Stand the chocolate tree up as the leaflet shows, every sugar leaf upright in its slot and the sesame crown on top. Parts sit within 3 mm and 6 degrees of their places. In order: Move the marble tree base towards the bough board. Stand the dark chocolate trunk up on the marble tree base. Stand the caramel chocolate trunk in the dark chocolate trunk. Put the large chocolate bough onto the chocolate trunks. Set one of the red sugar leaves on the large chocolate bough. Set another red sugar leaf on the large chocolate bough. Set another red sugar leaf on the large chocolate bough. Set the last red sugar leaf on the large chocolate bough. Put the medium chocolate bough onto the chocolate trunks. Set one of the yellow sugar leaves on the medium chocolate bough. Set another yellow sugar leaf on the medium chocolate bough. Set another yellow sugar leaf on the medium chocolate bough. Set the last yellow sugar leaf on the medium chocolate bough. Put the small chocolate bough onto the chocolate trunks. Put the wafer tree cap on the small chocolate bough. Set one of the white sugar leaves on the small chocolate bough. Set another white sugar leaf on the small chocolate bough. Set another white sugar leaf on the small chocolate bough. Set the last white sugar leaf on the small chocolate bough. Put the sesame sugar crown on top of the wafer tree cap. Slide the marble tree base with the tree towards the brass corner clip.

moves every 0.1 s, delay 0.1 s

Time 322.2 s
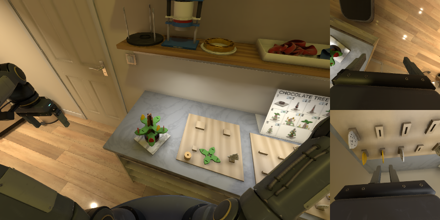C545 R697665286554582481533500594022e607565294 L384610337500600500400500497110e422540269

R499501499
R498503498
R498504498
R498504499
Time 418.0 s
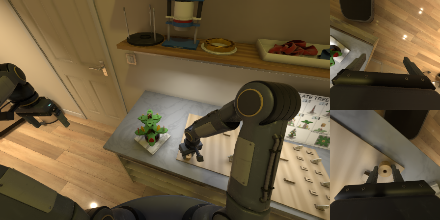C545 R535678334501600499407500464037e558550306 L384610336500600500400500497110e422540269

hold
hold
R501497499
R501494499
R500490499
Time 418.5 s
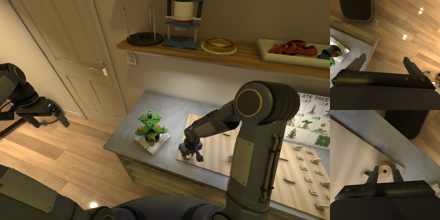C545 R535677334501600499407500464037e558549306 L384610336500600500400500497110e422540269

R500488499
R501488499
R501488499
R501491499
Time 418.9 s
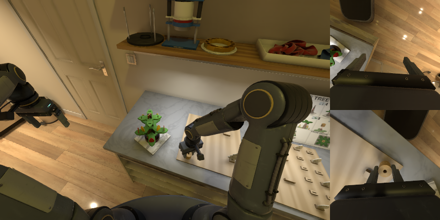C545 R535672334501600499407500464037e560547301 L384610336500600500400500497110e422540269

R500494499
R500497499
hold
hold
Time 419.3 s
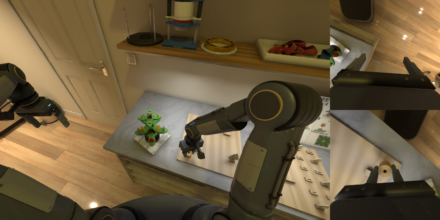C545 R535670334501600499407500464037e561546300 L384610336500600500400500497110e422540269

hold
R500493500
R498486501500499500500
R496476504501498500500
R494470506500497500500
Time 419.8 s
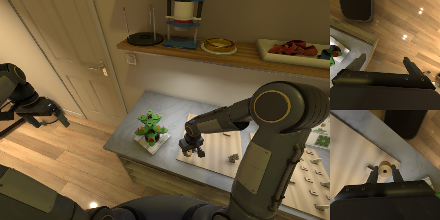C545 R534665335501600499407501463037e562544297 L384610336500600500400500497110e422540269

R492465506500497500500
R490466506500497500500
R486468508500495500500
R484473510500493500500
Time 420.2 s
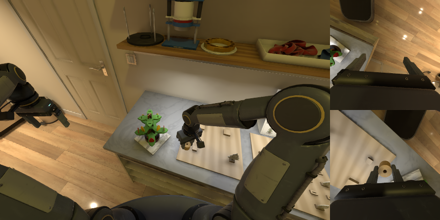C545 R529650339501600499409501458037e564541290 L384610336500600500400500497110e422540269

R482474511500492500500
R482474511500492500500
R482474511500492500500
R482474511500491500500
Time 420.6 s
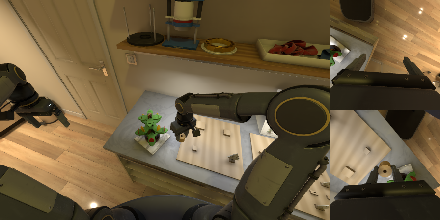C545 R521639344501600499415501447037e563541290 L384610336500600500400500497110e422540269

R482474512500491500500
R482474512500492500500
R481473512500492500500
R481473512500492500500
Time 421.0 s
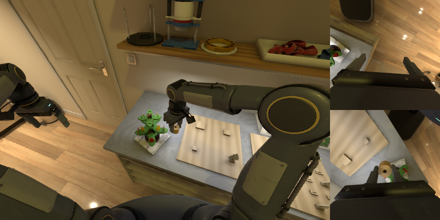C545 R513628349501600499423501437037e559542293 L384610336500600500400500497110e422540269

R482473512500492501500
R482473512500492501500
R480480514501493500500
R476488515501494500500
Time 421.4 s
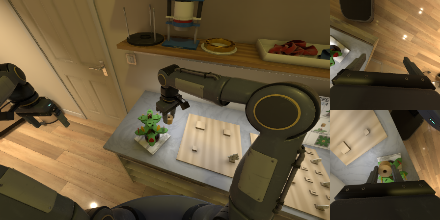C545 R505618355501600500430501428037e555544297 L384610336500600500400500497110e422540269

R472494516500496500500
R470497515500497500500
R470499514500497500500
R471499514501497500500
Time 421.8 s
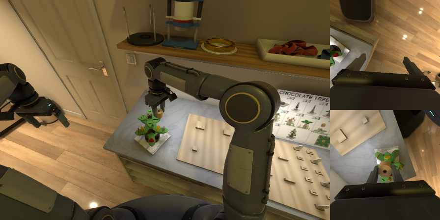C545 R492616362501600499434500425037e544549304 L385610336500600500400500497110e422540268

R472500515501497500500
R475502515
R485506510500499501500
R496509503
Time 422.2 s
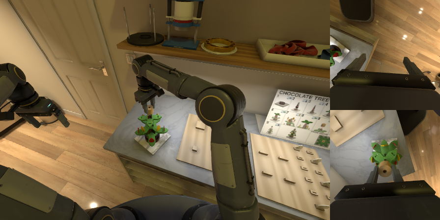C545 R482618368501600500437501423037e535555310 L385610336500600500400500497110e423540268

hold
hold
R501499499
hold
hold
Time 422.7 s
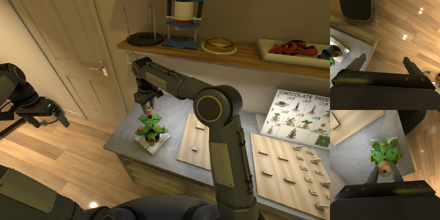C545 R482619368501600500437500423037e535556310 L385610336500600500400500497110e422540268

R501500499
hold
R502501498
R502502497
R502502498
R502502498
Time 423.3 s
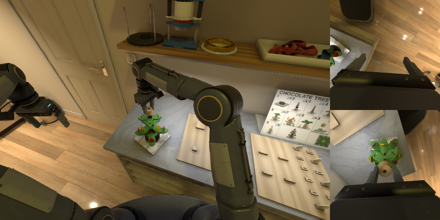C545 R482620367501600500437500423037e535555310 L385610336500600500400500497110e422540268

R501502498
R501501499
R501501499
hold
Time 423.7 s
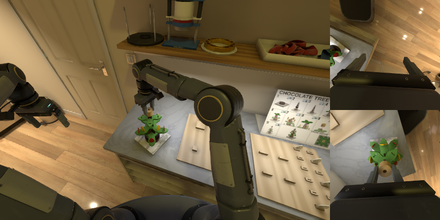C545 R482621367501600500437500423037e536555310 L385610336500600500400500497110e422540268

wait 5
R501500499
R501501499
hold
R502500499
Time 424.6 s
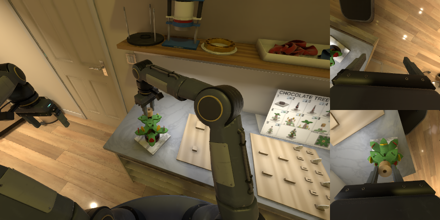C545 R482622367501600500437500423037e536555310 L385610336500600500400500497110e422540268

R502500499
hold
R501501498
hold
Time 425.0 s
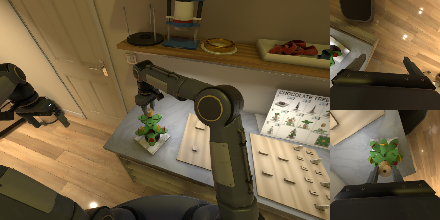C545 R482622367501600500437500423037e536555310 L385610336500600500400500497110e422540268

R502501499
hold
R501501499
R501501498
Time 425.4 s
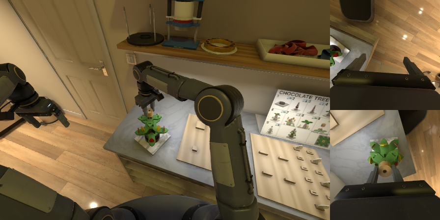C545 R482623367501600500437500423037e536555310 L385610336500600500400500497110e422540268

R501501498
R501501499
R501502499
hold
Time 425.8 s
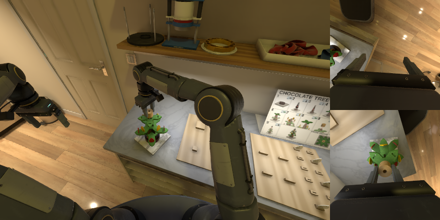C545 R482624367501600500437500423037e536555311 L385610336500600500400500497110e422540268

R501501500
R501501499
R501501499
R501501499
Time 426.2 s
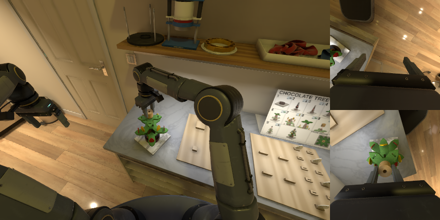C545 R482625367501600500437500423037e536556311 L385610336500600500400500497110e422540268

hold
R502501499
R502501499
R502501499
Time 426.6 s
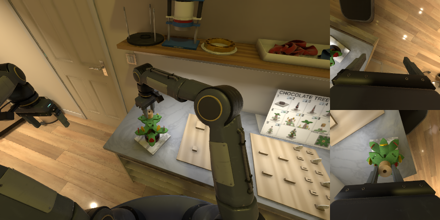C545 R482625367501600500437500423037e536556311 L385610336500600500400500497110e422540268

R501501499
R501502499
R501499499
hold
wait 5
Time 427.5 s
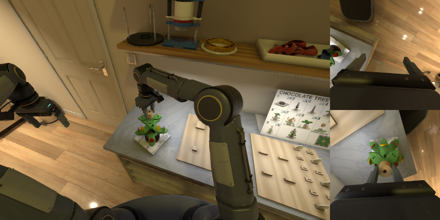C545 R482625368501600500437500423037e536556311 L385610336500600500400500497110e422540268

R501501499
hold
R502502499
hold
hold
R501502499
hold
hold
hold
hold
hold
R501501498
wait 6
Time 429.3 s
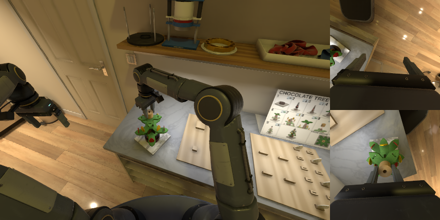C545 R482625367501600500437500423037e536556311 L385610336500600500400500497110e422540268

hold
R501499499
hold
hold
hold
R501499499500500500515
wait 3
